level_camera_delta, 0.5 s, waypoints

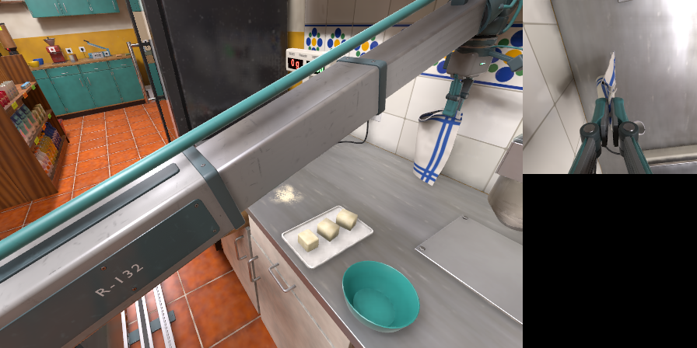R 461 233 598, 0 100 0, -92 0 -39, 3. Base. Camera 1335, -4 55 83, 100 7 0

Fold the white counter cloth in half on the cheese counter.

R439594474500500500502 B500500500
